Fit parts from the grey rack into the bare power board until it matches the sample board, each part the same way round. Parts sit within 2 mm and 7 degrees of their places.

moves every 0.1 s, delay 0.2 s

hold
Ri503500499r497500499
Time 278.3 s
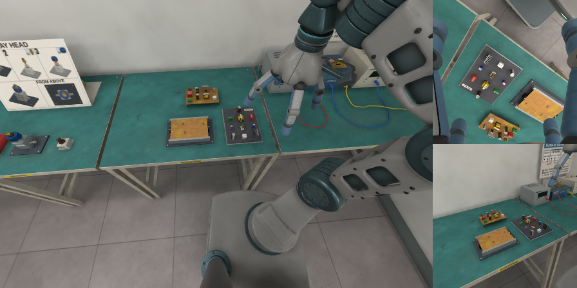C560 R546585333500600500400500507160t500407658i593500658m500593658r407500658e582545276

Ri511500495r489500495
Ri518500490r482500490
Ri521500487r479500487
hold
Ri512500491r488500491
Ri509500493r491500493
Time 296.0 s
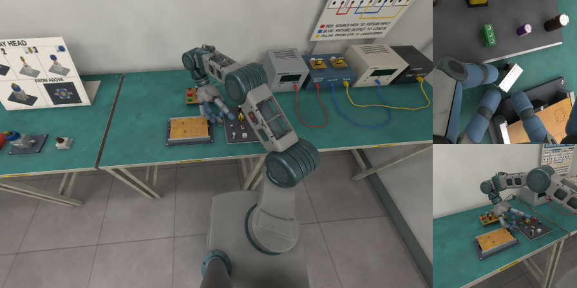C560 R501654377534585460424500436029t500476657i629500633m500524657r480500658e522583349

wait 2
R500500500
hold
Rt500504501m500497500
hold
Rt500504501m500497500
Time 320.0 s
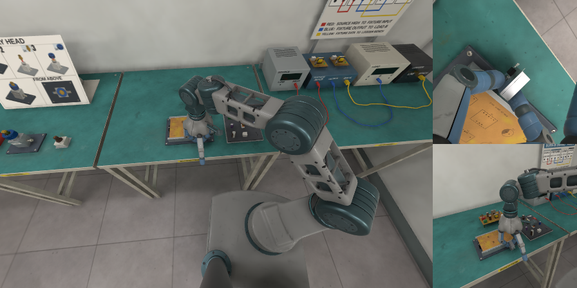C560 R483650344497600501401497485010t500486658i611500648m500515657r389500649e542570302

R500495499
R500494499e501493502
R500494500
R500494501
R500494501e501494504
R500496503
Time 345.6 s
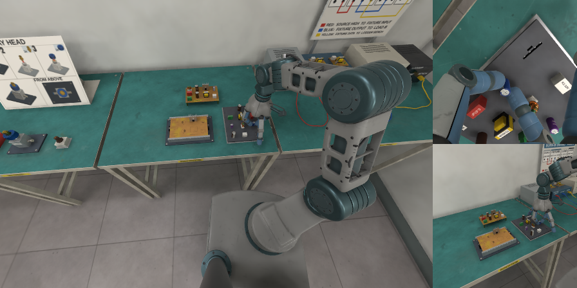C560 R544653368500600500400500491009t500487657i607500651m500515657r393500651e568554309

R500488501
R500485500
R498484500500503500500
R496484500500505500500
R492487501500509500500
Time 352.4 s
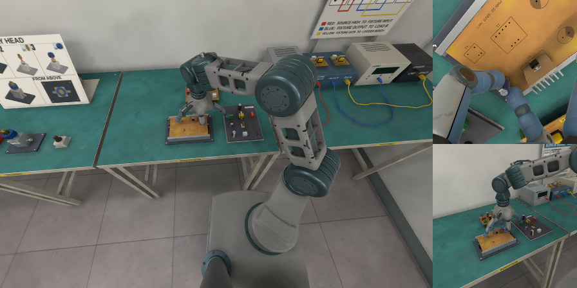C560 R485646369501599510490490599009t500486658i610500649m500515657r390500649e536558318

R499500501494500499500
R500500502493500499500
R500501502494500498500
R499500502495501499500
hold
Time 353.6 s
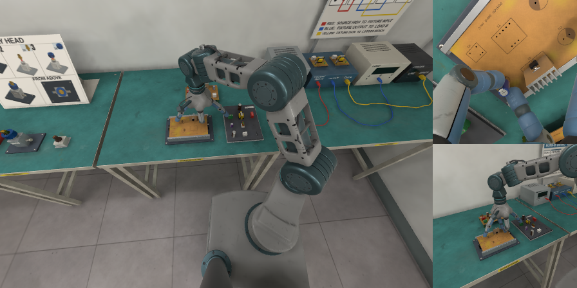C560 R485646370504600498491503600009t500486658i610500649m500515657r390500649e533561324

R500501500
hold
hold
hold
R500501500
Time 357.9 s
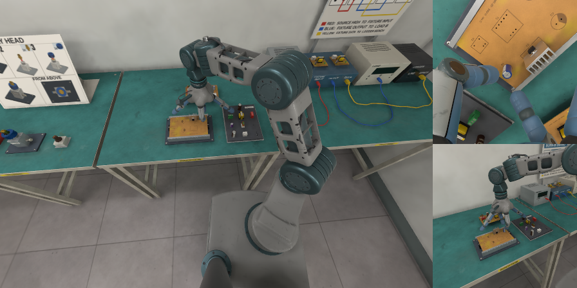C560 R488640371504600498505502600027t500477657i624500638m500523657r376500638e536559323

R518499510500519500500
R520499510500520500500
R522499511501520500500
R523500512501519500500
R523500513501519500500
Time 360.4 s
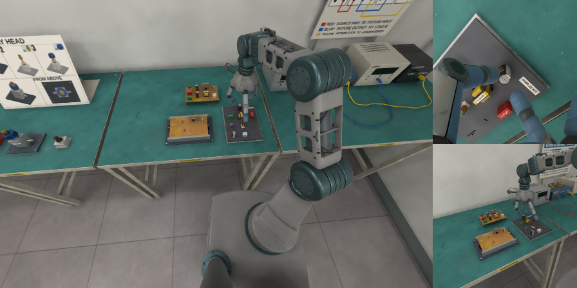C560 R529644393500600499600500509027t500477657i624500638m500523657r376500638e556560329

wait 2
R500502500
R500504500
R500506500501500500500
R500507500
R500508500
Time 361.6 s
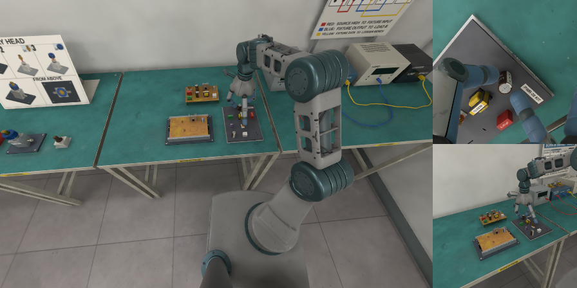C560 R529650393500600500600500509027t500477657i624500638m500523657r376500638e555561330

R500503500
hold
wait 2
Rt500504500m500496500
R500500499
Rt500505500m500496500
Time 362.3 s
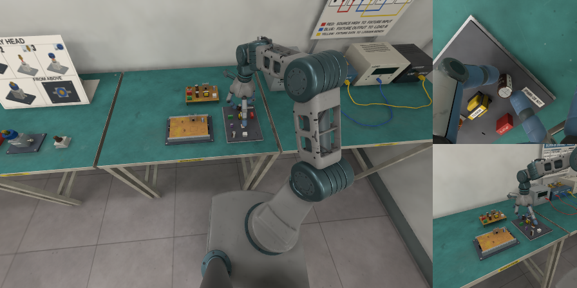C560 R529651393500600500600500509027t500477657i624500638m500523657r376500638e555562330

Rt500505500m500496500
Rt500505500m500496500
Rt500505500m500496500
Rt500502499m500496498
R500500500t500503497i496500503m500494496r503500503
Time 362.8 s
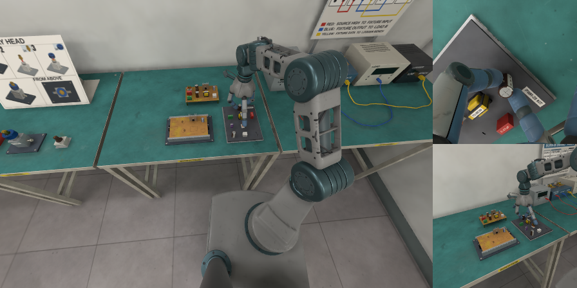C560 R529651393500600500600500509015t500484658i624500638m500518658r376500638e555562330

Ri494500505r506500505
Rt500505498i493500506m500492497r507500506
Ri493500505r506500505
R500499500i493500505r506500505
R500498500i493500505
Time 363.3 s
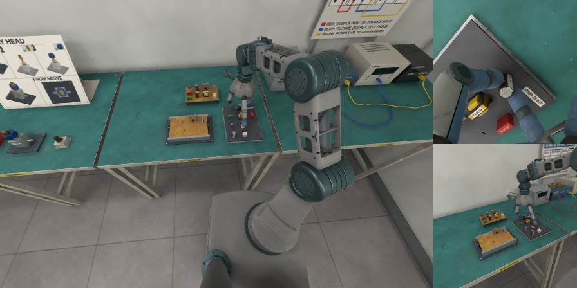C560 R529651393500600500600500509014t500484657i617500644m500517657r383500644e555562330

R500498500i494500504r502500501
R500498500i495500504r499500500
hold
hold
Ri501500499
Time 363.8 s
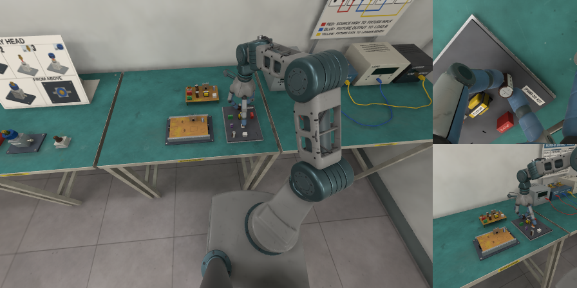C560 R529650392500600500600500509014t500484657i608500651m500517658r386500647e555561330

Ri503500498
R500499500
R500495500i500500499
R500489500i500500499
R500482500i499500500
R500476499i497500502
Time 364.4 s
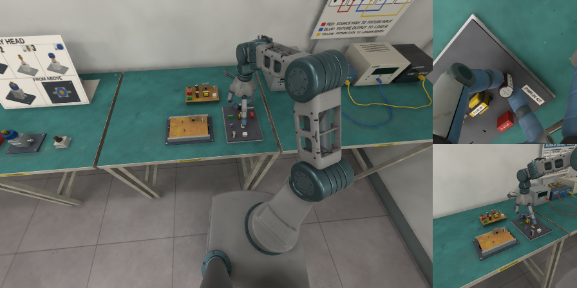C560 R529649392500600500600500509014t500484657i610500649m500517658r386500646e556561329

R498474499500498500500e501497494
R495474498500495500500
R490479497500491500500
R486486496500488500500
R482493494500485500500
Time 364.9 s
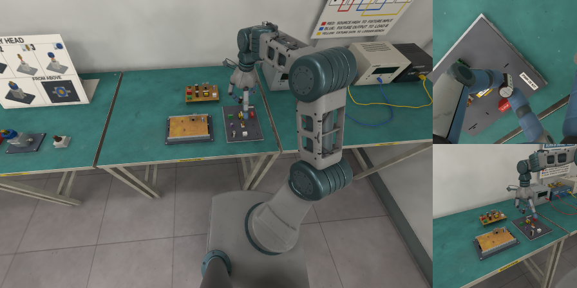C560 R528636392500600501599500514014t500484657i607500651m500517658r386500646e556557326

R478498492500482499500
R475500490500481499500
R473501490499480500500
R470500489499480500500
R468500489500481500500
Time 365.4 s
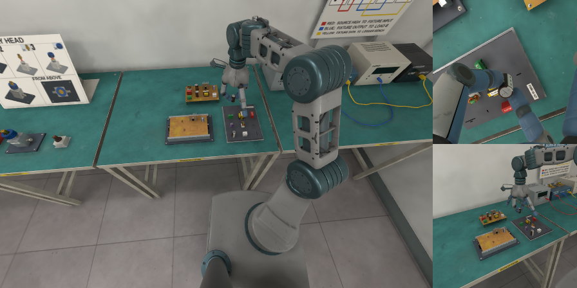C560 R517633388500600501590499543014t500484657i606500651m500517658r386500646e551557325

R466500488500481500500
R466500488500481500500
R465500488500481500500
R464500487500481500500
R464500487500480500500
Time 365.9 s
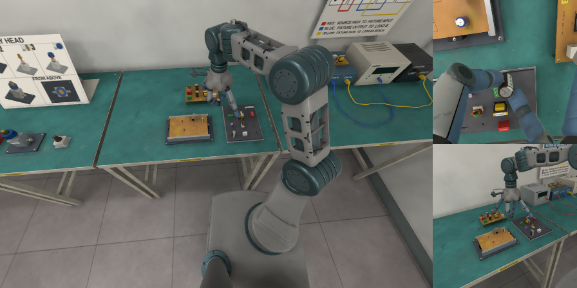C560 R500633382500600501569499572014t500484657i606500651m500517658r386500646e542557325

R464500488500480500500
R466500489500481500500e481507501
R467500489500481500500
R469500489500481500500
R471500490501481500500
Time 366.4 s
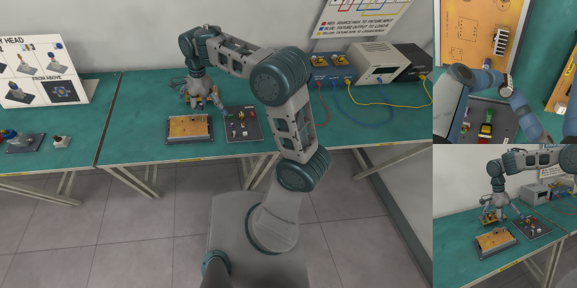C560 R481633376501600501539499592014t500484657i606500651m500517658r386500646e531559325

R475500491501481501500
R478500492500481501500
R481502493500483500500
R484504495500486500500
R489507496500490500500
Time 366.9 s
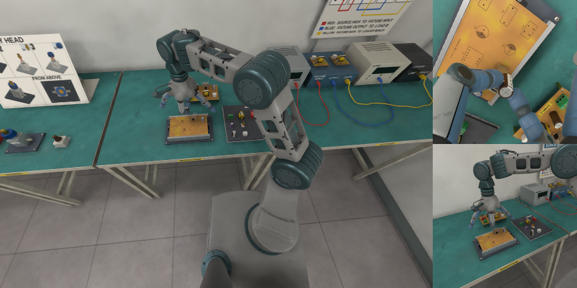C560 R467633371500600501505499600014t500484657i606500651m500517658r386500646e523561325

R494510497500494500500
R497513498500497500500
R499513499
R500513500
R500512500
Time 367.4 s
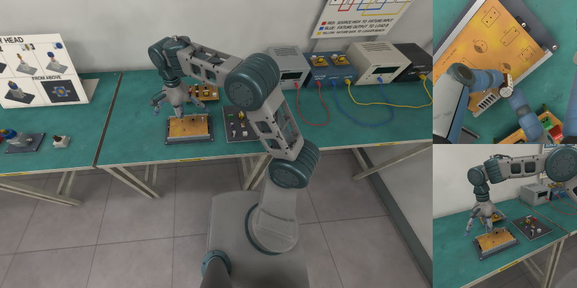C560 R463638369500600501491499600014t500484657i606500651m500517658r386500646e520563326

R501509500
R501505500
R500502500
hold
R500500500
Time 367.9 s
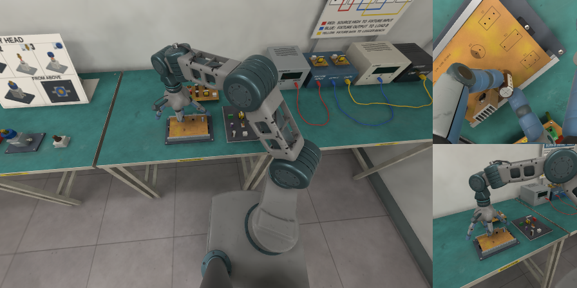C560 R463643369500600501492499600014t500484657i606500651m500517658r386500646e520564326

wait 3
R500500500
R500500500500499500500
R500501500
hold
hold
R500500500
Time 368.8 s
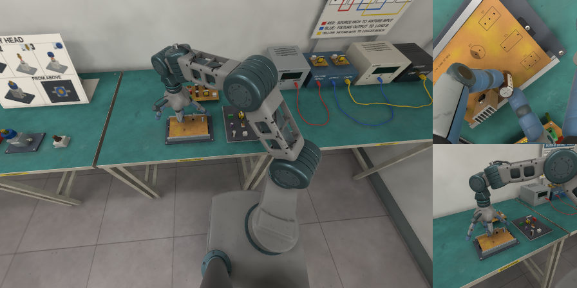C560 R463643369500600501491499600014t500484657i606500651m500517658r386500646e520564326

R500501500
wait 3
R500501500
hold
R500501500
R500501500
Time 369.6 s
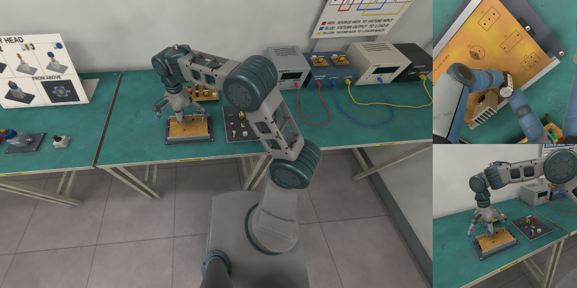C560 R463644369500600501491499600014t500484657i606500651m500517658r386500646e520564326

hold
R500501500
R501501500
R501502500
hold
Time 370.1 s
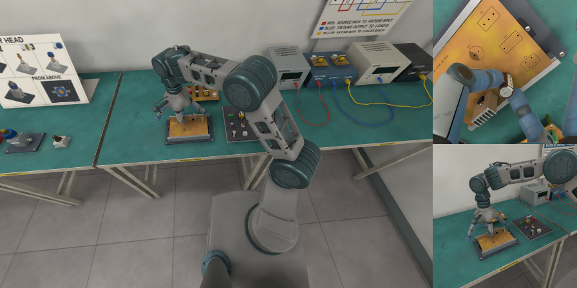C560 R463644369500600501491499600014t500484657i606500651m500517658r386500646e520564326

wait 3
Rt500502499m500496498
Rt500499500m500499500
Rt500498500m500502500
Rt500496500m500504500
Rt500494500i505500497m500506500r497500498
Ri511500492m500504500r494500495
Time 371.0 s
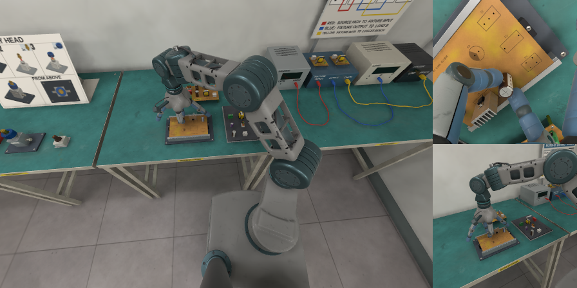C560 R463645369500600501491499600017t500483658i606500651m500519658r386500646e520564326

Ri513500490r494500495
Ri511500491r494500495
Rr496500496
Ri504500497r497500497
R500497500r498500498
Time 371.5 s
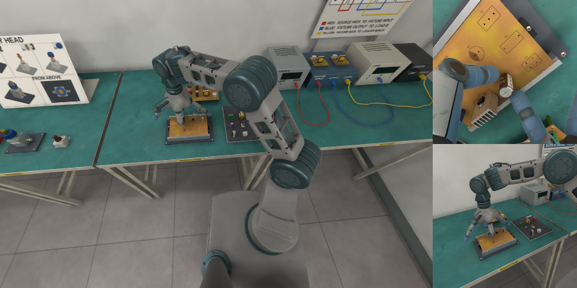C560 R463645369500600501491499600027t500477658i620500641m500523658r379500641e520564326

R499494500i502500499
R499490500
R500487500i501500499
R501486500
R501487500
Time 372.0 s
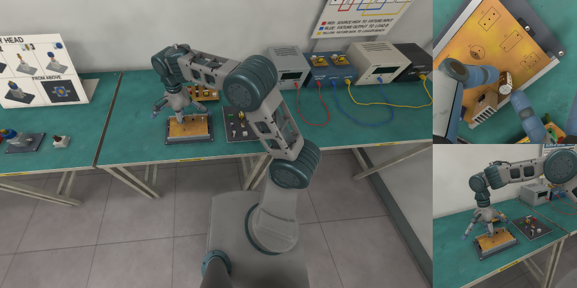C560 R463642369500600501491499600027t500477658i624500638m500523658r376500638e520563326

R500491500
hold
hold
hold
R502499500500498500500t500502499m500497499
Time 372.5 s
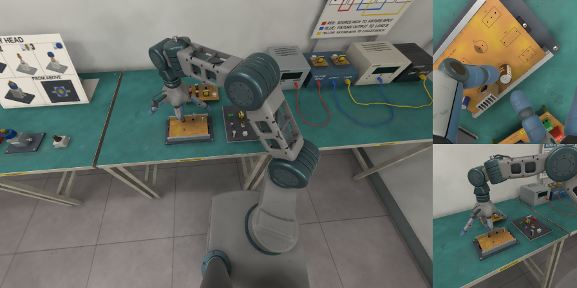C560 R463637369500600501491499600027t500477658i624500638m500523658r376500638e520562325

R505499499500495499500t500505498i497500502m500493497r502500502
R510499499501491499500t500501499i499500500m500498499r500500499
R514499499502488499500t500503499i497500502m500495498r502500501
R518498500502485498500i496500504r504500504
R522498499502482498500i496500503r507500506
R525499499502481498500i494500505r507500505
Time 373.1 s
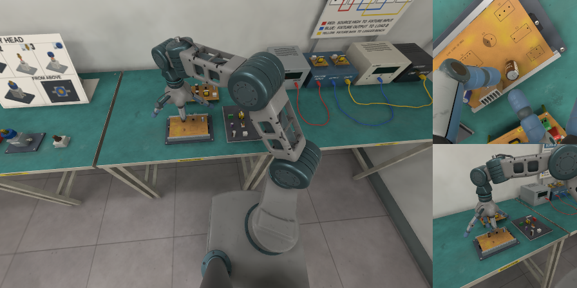C560 R467637369501600503476497597018t500481656i622500640m500518656r378500640e524560323

R529499498502481497500t500498501i504500496m500503501r496500496
R531500498502481497500t500501500i502500499m500499500r497500498
R533500498502481497500t500501500i497500503r503500502
R536499498502481498500i494500505r507500505
R536500498502481498500t500499501i504500496m500502502r495500496
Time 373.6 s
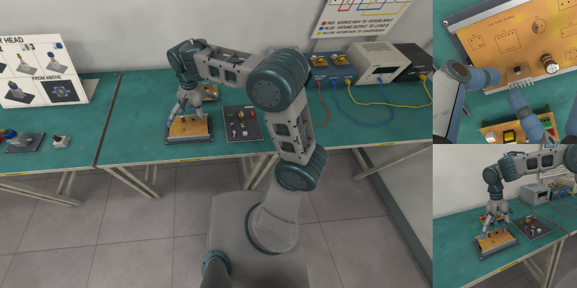C560 R482637368503600508444495583016t500482656i621500641m500517655r380500641e535555318

R537500499503481498500t500500501i506500495m500500501r493500495
R537500499503481497500t500498501i507500494m500504502r492500494
R537499498502481497500t500502499i501500499m500497499r499500499
R537500498502481497500t500500501i501500499m500501501r499500499
R536500498502481498500t500500501i501500499m500501501r499500499
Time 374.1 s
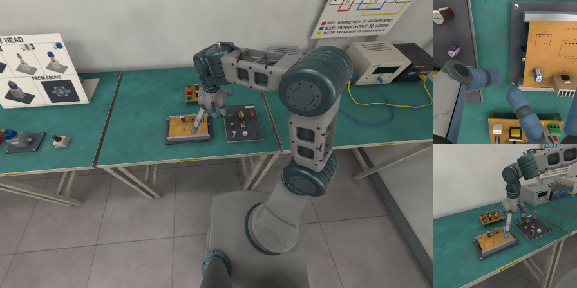C560 R501636368503599514418494558017t500481657i623500639m500517657r377500639e549550310

R534499498502481498500
R532500499502481498500
R530502499502481497500
R527505499502481497500
R523507499502482498500
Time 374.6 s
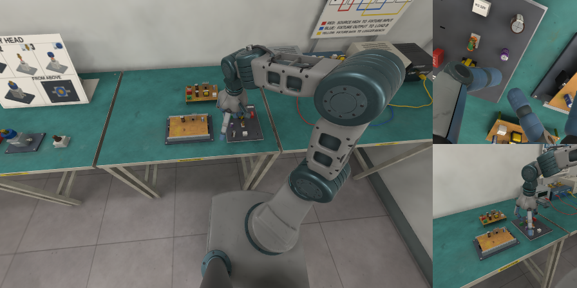C560 R519637367501598518403496525017t500481658i624500638m500518658r376500638e561547302

R520508499502484498500
R517508499502487498500
R511508500501490499500
R506509500501493500500
R504508500
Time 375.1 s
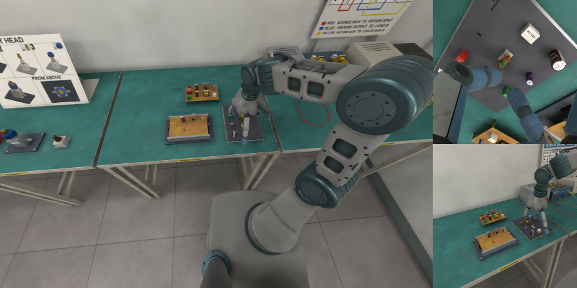C560 R530640367499598522400500496017t500481658i624500638m500518658r376500638e567546298

R502507500
R500505500
R500504500
hold
hold
